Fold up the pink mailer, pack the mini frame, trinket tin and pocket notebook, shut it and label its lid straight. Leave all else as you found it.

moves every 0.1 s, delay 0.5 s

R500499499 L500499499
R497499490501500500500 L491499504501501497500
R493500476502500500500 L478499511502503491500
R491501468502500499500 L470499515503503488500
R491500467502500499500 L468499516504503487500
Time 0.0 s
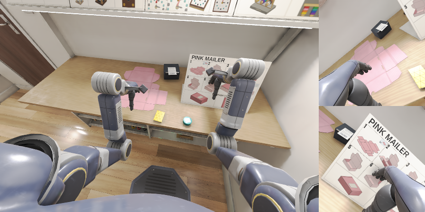C554 R571608356500600500514500599096t515488623i521606624m504606625r487607622l472604602e562617283 L466611341500600500486500401096t515512623i521394624m504394625r487393622l472396602e453627282

R492500467502500500500 L469499516504504487500
R492501468502500500500 L469499515504504487500
R494501476 L478499511503502491500
R498500489 L490499504
hold
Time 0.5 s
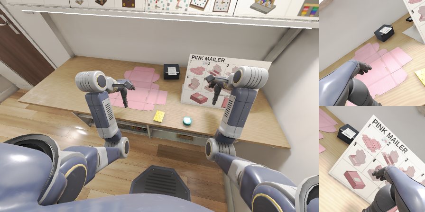C554 R567609344501600503514497599096t515488623i521606624m504606625r487607622l472604602e560623276 L456610347516599504482507402096t515512623i521394624m504394625r487393622l472396602e450627283

L501499499500500500500
hold
hold
hold
hold
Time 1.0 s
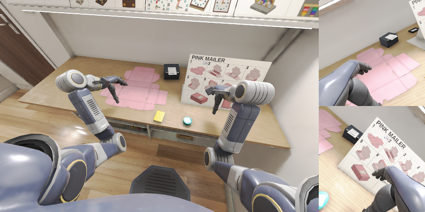C554 R565609334501600505514495599096t515488623i521606624m504606625r487607622l472604602e559626270 L447610352529595507480513403096t515512623i521394624m504394625r487393622l472396602e446626285

R500499498
L501499498
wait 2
L500500499
Lm500502500
Li498500500m500519499r500511501l500502501
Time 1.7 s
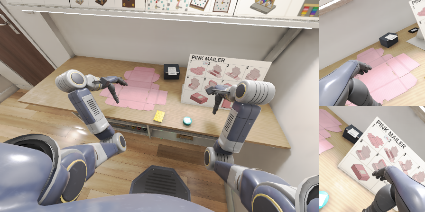C554 R565609334501600505514495599096t515488623i521606624m504606625r487607622l472604602e559626270 L447610352529595507480513403096t515512623i521394624m504394625r487393622l472396602e447626285

Li496500500m500544485r500542494l502524507
Li495500500m501554462r502563467l506554496
Lm502539457r503549448l507560467
Li498500500m501516471l504536455
Lm501503489l501509467
Lm501501494r500500496l500499488
Lm500500495r500499495l501500495
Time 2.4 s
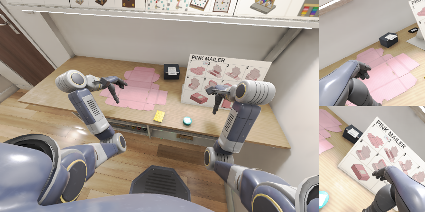C554 R565609334501600505514495599096t515488623i521606624m504606625r487607622l472604602e559626270 L447610352529595507480513403080t515512623i517394624m505441607r488440612l475426609e447626285

Ll501499496 B501502497
Lm500500499 B502505489
B504511478
B506516467
B509521457
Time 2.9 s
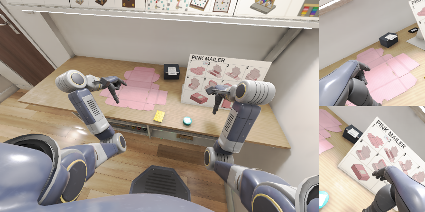C554 R565609334501600505514495599096t515488623i521606624m504606625r487607622l472604602e559626270 L447610352529595507480513403072t515512623i515394624m506457575r490461569l479462562e447626285

B511526449
B513530441
B514532434
B515534429
B516536426
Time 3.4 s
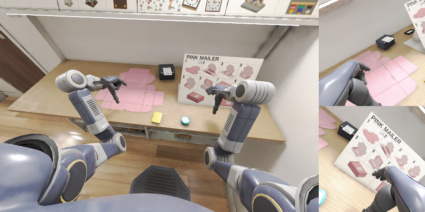C553 R565609334501600505514495599096t515488623i521606624m504606625r487607622l472604602e559626271 L447610352529595507480513403072t515512623i515394624m506457574r490460566l479461559e446626286

B517537424
B517537423
B517537424
B516535427
B515533432
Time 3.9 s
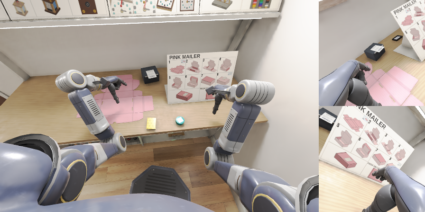C553 R565609334501600505514495599096t515488623i521606624m504606625r487607622l472604602e559626271 L447610352529595507480513403072t515512623i515394624m506457574r490460566l479461559e446626286

B513530438
B511527445
B509523453
B508518463
B506513473
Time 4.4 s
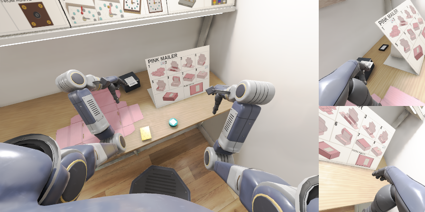C554 R565609334501600505514495599096t515488623i521606624m504606625r487607622l472604602e559626270 L447610352529595506480513403072t515512623i515394624m506457574r490460566l479461559e447626285

B503508483
hold
hold
hold
hold
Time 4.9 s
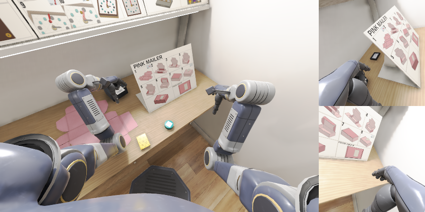C554 R565609334501600505514495599096t515488623i521606624m504606625r487607622l472604602e559626270 L447610352529595506480513403072t515512623i515394624m506457574r490460566l479461559e447626285

hold
hold
hold
L502502500499501498500t500499500i500501500
L508517509493505488500t500495501i500504501
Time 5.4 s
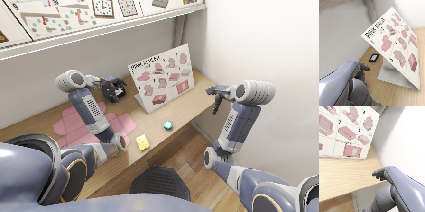C554 R565609334501600505514495599096t515488623i521606624m504606625r487607622l472604602e559626271 L447610352529595507480513403072t515512623i515394624m506457574r490460566l479461559e446626285

L513532519488509479500t500494501i500505501
L508525530489507478500t500492502i500509502
L499509537493503482500t500483503i500519503m500500497r500499498l500500498
L495498539497500487500t500493501i500507501m500500499r500499500l500501500
L494495537499498490500t500488501i500511501m500500498r500500498l500500498
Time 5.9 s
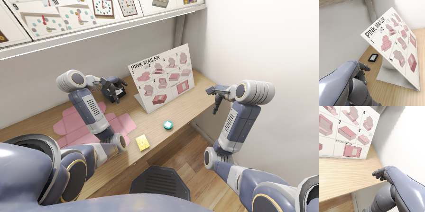C553 R565609334501600505514495599096t515488623i521606624m504606625r487607622l472604602e559626271 L449613354537593501477510403069t515510623i515396624m506457574r490460566l479461559e447626286

L496497536500496493500t500508498i500490498m500500502r500500501l500500501
L499501537500494496500
L503505535500492499500
L507509532499490501500
L511512531499489503500
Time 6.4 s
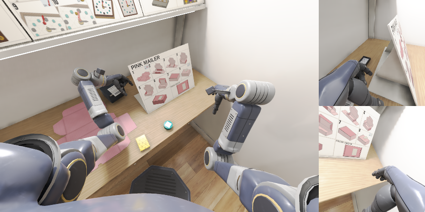C554 R565609334501600505514495599096t515488623i521606624m504606625r487607622l472604602e559626270 L451618372564576487473505404046t515495626i515412627m506457573r490459565l479461558e444618297

L512514530499489503500
L512514529499490503500
L513513529500490504500
L513513529500489504500
L513513529499489503500
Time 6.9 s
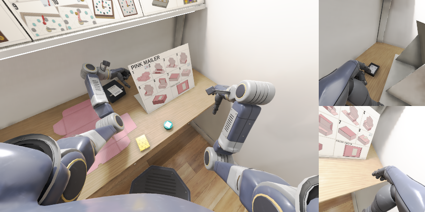C554 R565609334501600505514495599096t515488623i521606624m504606625r487607622l472604602e559626270 L453623392567574494488504401059t515504624i515402625m506457575r490459566l479461559e445612304

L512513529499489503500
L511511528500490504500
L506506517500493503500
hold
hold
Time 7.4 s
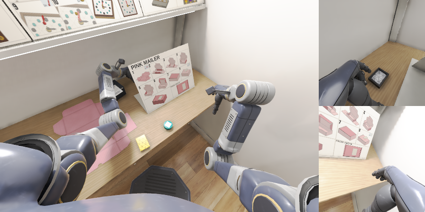C554 R565609334501600505514495599096t515488623i521606624m504606625r487607622l472604602e559626270 L460631409564577504506501400060t515504624i515402625m506457575r490459566l479461559e448608308

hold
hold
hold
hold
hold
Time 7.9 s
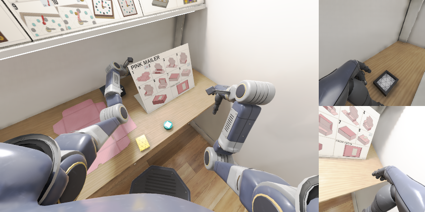C554 R565609334501600505514495599096t515488623i521606624m504606625r487607622l472604602e559626270 L463634417560579510516500401060t515504624i515402625m506457575r490459566l479461559e450604310

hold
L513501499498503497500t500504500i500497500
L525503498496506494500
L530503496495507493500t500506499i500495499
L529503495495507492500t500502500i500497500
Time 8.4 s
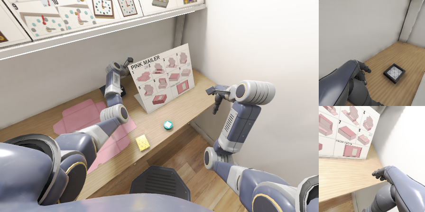C554 R565609334501600505514495599096t515488623i521606624m504606625r487607622l472604602e559626270 L463634417560579510516500401060t515504624i515402625m506457575r490459566l479461559e450604310

L526504497496503493500t500504499i500496499
L524505500497498495500
L521506502497494496500
L516507502498493496500
L509509501
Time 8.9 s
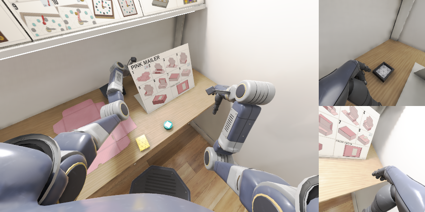C554 R565609334501600505514495599096t515488623i521606624m504606625r487607622l472604602e559626270 L475636416569573498506492400069t515510624i515396624m506457575r490459566l479461559e451599313

L503509498499499500500
L493504494498501502500
L485499490496503503500
L482496488495504503500
L482496488495504503500
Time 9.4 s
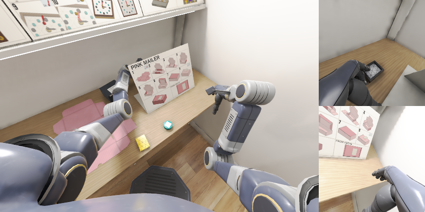C554 R565609334501600505514495599096t515488623i521606624m504606625r487607622l472604602e559626270 L485640417574567500512487402072t515513623i515395624m506457575r490459566l479461559e454599313

L482496489496505503500
L483496489497506504500
L482498488499507505500
L482499488501508505500
L482500488502509505500
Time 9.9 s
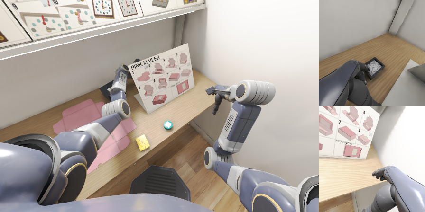C554 R565609334501600505514495599096t515488623i521606624m504606625r487607622l472604602e559626270 L478641412571570491508480402072t515513623i515394624m506457575r490459566l479461559e451599313

L483500488502509505500
L483500488502508505500
L484498489502508505500t500499500
L492490496502503503500t500490503i500510503m500500499r500500499l500500499
L499482505503497501500t500476505i500524505m500500497r500500497l500500498
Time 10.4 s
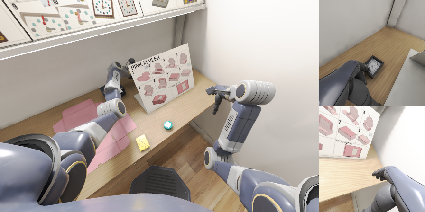C554 R565609334501600505514495599096t515488623i521606624m504606625r487607622l472604602e559626270 L467641406561577481494480402072t515513623i515394624m506457575r490459566l479461559e447599314

L502487511505491500500t501468504i501532504l501500497
L502495513506486500500t500504498i500495498m500500501r500500502l500500501
L501499513507485500500t500509499i500490499m500500501r500500502
L500499513508484500500t499516497i499484497m500500502r500500502
L501500513508484500500t500499500i500502500m500500501
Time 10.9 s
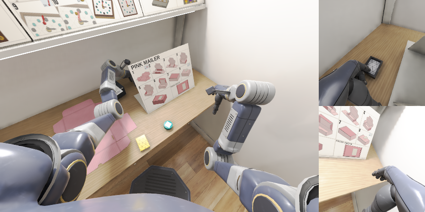C554 R565609334501600505514495599096t515488623i521606624m504606625r487607622l472604602e559626270 L462637404555581481490483402056t515502626i515406627m506457573r490459565l479461558e445600313

L501500513507485500500t501481501i501520501m500500498r500500498l501500498
L501499508505491500500t502463498i502535497m500500497r500500497
Lt502459494i503536492m500500497l501499497
Lt499509498i499491497m500500502r500500502l500500502
Lt498526500i497470500m500500503r500500502l500500502
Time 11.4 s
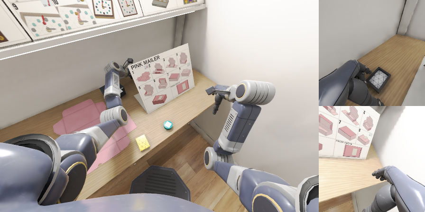C554 R565609334501600505514495599096t515488623i521606624m504606625r487607622l472604602e559626270 L462636413557582508518497402054t515501626i515408627m506457574r490460566l478461559e450607308

Lt499535500i498463501
Lt500522499i499477499r500500501l500500501
hold
Li500496500
L500500499500499499500
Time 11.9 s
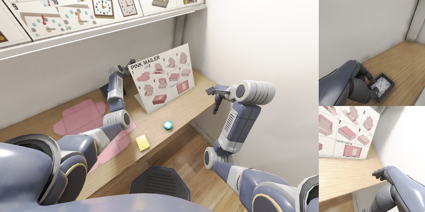C554 R565609334501600505514495599096t515488623i521606624m504606625r487607622l472604602e559626270 L462636416556581516526501403026t515482625i516425626m506457573r491460565l479461559e452609306

L502504499500495499500
L506509500500490499500
L507512501500488499500
L506511501501490499500
L505510501501494499500
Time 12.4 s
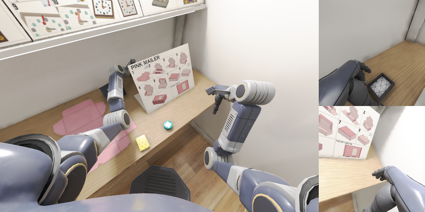C554 R565609334501600505514495599096t515488623i521606624m504606625r487607622l472604602e559626270 L462637416556581517528501404060t515504624i515402625m506457574r491460566l479461560e452609306

L504510502500496500500
L503507501
hold
hold
Lt500496500i500503500
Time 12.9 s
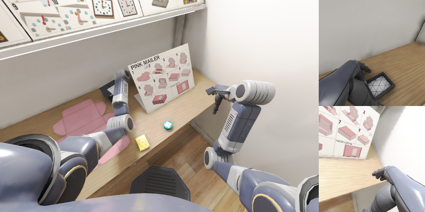C554 R565609334501600505514495599096t515488623i521606624m504606625r487607622l472604602e559626270 L465642417554580526542500409060t515504624i515402625m506457574r491460566l479461560e456613302

Lt500494500i500505500
Lt500494500i500505500
Lt500494500i500505500
Lt500494500i500505500
Lt500494500i500505500
Lt500495500i500505500
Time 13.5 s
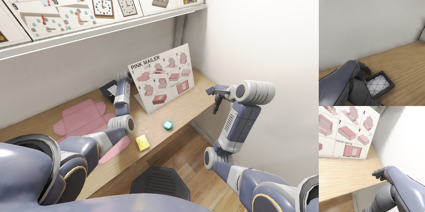C554 R565609334501600505514495599096t515488623i521606624m504606625r487607622l472604602e559626270 L466644418554580527544500410055t515501624i515406625m506457574r491460566l479461560e456613302

Lt500495500i500505500
Lt500496500i500505500
Lt500496500i500505500
Lt500501500i500501500
Lt500493500i500508500m500500499r500500499l500500499
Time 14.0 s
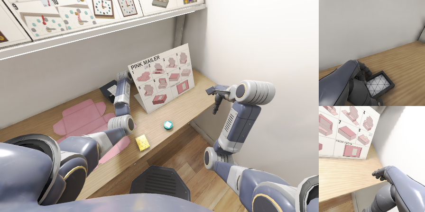C554 R565609334501600505514495599096t515488623i521606624m504606625r487607622l472604602e559626270 L466644418554580527544500410042t515492624i515414625m506457574r491460566l479461560e456613302

Lt501483498i502517498m500500497r500500497l500500497
Lt501475496i502524496l501500497
Lm500500497r499500497
L500498499t502474495i502525495m500500497r499500497l501499498
L499497499m500500497l500500498
L497490498500504500500i503526495m500500497r500500497l500500498
L494482496501509499500m500500497l500500498
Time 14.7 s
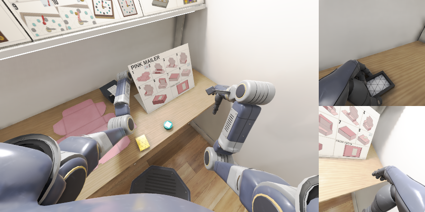C554 R565609334501600505514495599096t515488623i521606624m504606625r487607622l472604602e559626270 L466644418554580527544500410035t515488624i515419626m506457572r491460564l479461557e456613302

L492480495501513498500m500500497r500499497l500499498
L490482495500516498500
L488482490501518498500m500499498r500499498l500499498
L487481483502517497500
L487482474502515497500
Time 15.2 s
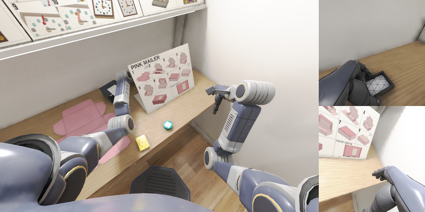C554 R565609334501600505514495599096t515488623i521606624m504606625r487607622l472604602e559626270 L465641417555580524540500408034t515487624i515419625m506456567r490460560l479461554e455612303

L488482467502513497500m500499499r500499499l500499499
L489482464501512497500
L488482464501512497500
L488483465501513497500
L488483465501512497500
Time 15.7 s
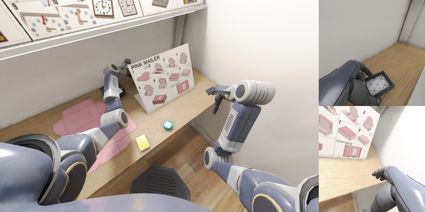C554 R565609334501600505514495599096t515488623i521606624m504606625r487607622l472604602e559626270 L459631411563577508511502401034t515486624i515419626m506456564r490459557l478459551e447609306

L490485463501511499500
L492488462501510501500
L497492459501508505500
L502497456501506509500e506515483
L506500455501504512500
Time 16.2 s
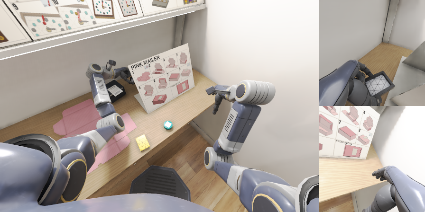C554 R565609334501600505514495599096t515488623i521606624m504606625r487607622l472604602e559626270 L453622391567574496488505401035t515486624i515419626m506455563r490458556l478458551e443613302

L507500456501501513500
L505496456501500514500
L500491457500499514500
L495490461500498513500
L492490467500498512500e491505490
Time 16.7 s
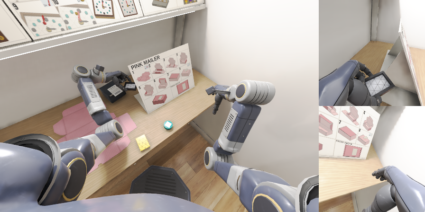C554 R565609334501600505514495599096t515488623i521606624m504606625r487607622l472604602e559626270 L450617369559580489473507404035t515486624i515419626m506455563r490458556l478458551e444621293

L493491474500498510500e479504489
L497495485500499505500e483502492
hold
hold
Lt503475496r500499500
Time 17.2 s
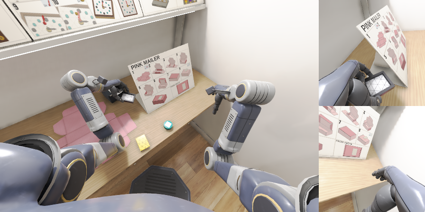C554 R565609334501600505514495599096t515488623i521606624m504606625r487607622l472604602e559626270 L449614345534594492473502404035t515486624i515419626m506455563r490458556l478458551e444627284

hold
R500498499 L500498499
R500494499e500495500 L500494499e500495501
R500487499e500487500 L500487499e500487500
R500480499e500481500 L500480499e500481500
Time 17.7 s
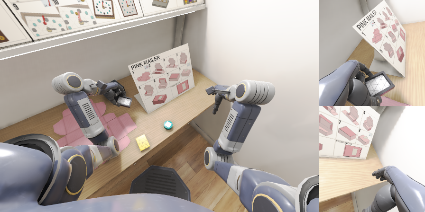C554 R565609334501600505514495599096t515488623i521606624m504606625r487607622l472604602e559626270 L448613342530595492474500403035t515486624i515419626m506455563r490458556l478458551e440627282

R500476498e501477503 L500475499e499477503
R500475498e501477504 L500474499e499477504
R500476499e500478503 L500477499e499478503
R500479500e500479501 L500480499e500480500
R500480499e500480500 L500480499e500480500
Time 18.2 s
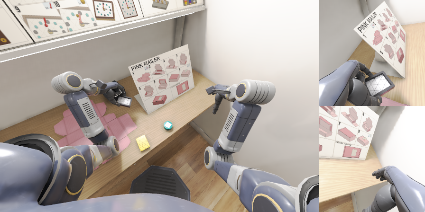C554 R565608334501600505514495599096t515488623i521606624m504606625r487607622l472604602e559624271 L448613342530595492474500403035t516487625i515420626m506455563r490457556l478458551e439626282

R501480499e500480500 L500480499e500480500
R501480499e500480500 L500480499e500480500
R500480499e500480499 L500480499e500480500
R500484499e499482495 L500484499e501482496
R500491499e499488494 L500491498e502488495
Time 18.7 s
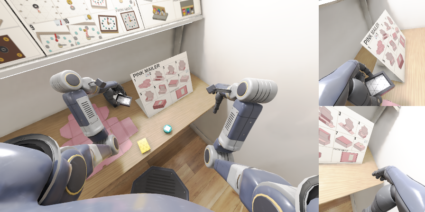C554 R565607334501600505514495599096t515488623i521606624m504606625r487607622l472604602e559624272 L448611342530595492474500403035t516487625i515420626m506455563r490457556l478458551e439625283

L501497498
hold
hold
hold
hold
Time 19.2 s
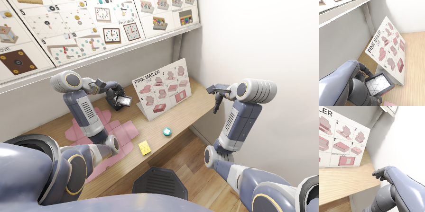C554 R565608334501600505514495599096t515488623i521606624m504606625r487607622l472604602e559625270 L447613342530595492474500403035t516487625i515420626m506455563r490457556l478458551e440627282

B499500503
B496501510
B492502521
B489504533
B485505544
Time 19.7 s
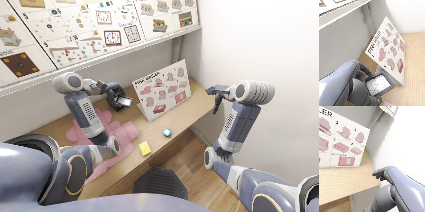C554 R565609334501600505514495599096t515488623i521606624m504606625r487607622l472604602e559626270 L448613342530595492474500403035t516487625i515420626m506455563r490457556l478458551e440627282

B481506552
B478506560
B476506567
B475506572
B474507574
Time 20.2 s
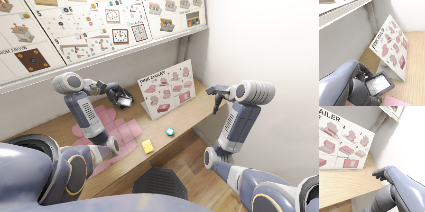C554 R565609334501600505514495599096t515488623i521606624m504606625r487607622l472604602e557626270 L447613341530595492474500403035t516487625i515420626m506455563r490457556l478458551e437627279

B473507576
L500499499 B473507576
B473507574
B475507570
B477506565
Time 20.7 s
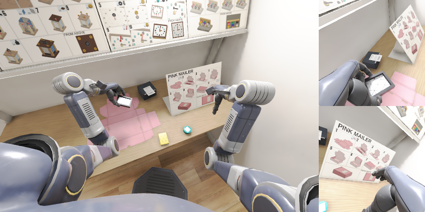C554 R565609334501600505514495599096t515488623i521606624m504606625r487607622l472604602e559626270 L448613342530595492474500403035t516487625i515420626m506455563r490457556l478458551e440627282

B479506559
B482505550
B486504541
B490503530
B493503519
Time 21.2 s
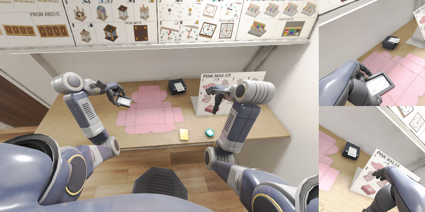C553 R565609334501600505514495599096t515488623i521606624m504606625r487607622l472604602e558626271 L448613342530595492474501403035t516487625i515420626m506455563r490457556l478458551e438627279

B497501508
hold
hold
hold
hold
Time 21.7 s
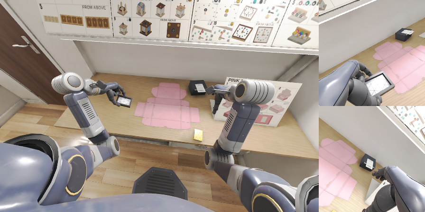C553 R565609335501600505514495599096t515488623i521606624m504606625r487607622l472604602e559626271 L448613342530595492474501403035t516487625i515420626m506455563r490457556l478458551e440627282

hold
hold
hold
hold
L490518502499502496500
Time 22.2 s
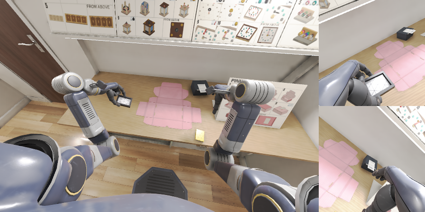C554 R565609334501600505514495599096t515488623i521606624m504606625r487607622l472604602e559626270 L448613342530595492474500403035t516487625i515420626m506455563r490457556l478458551e439627282

L478536504497504492500
L474543505497504491500
L476542506497504491500
L476542505497504491500
L476542505497503491500
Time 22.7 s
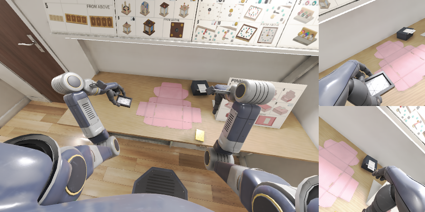C554 R565609334501600505514495599096t515488623i521606624m504606625r487607622l472604602e559626270 L446616342532594491473500404035t516487625i515420626m506455563r490457556l478458551e439628280

L477542505497503491500
L479542504498503492500
L483541503499503494500
L489540501499502497500
L495537500
